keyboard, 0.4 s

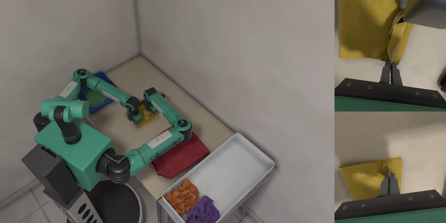R -107 1512 1153, 0 100 -1, 64 0 -77, 3. L -214 1512 1075, 0 100 0, 64 0 -77, 4. Base. Camera 1543, 0 79 61, 100 0 0

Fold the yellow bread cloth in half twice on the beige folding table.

R> a1 f1 w1 z3 L> f1 w1 z2
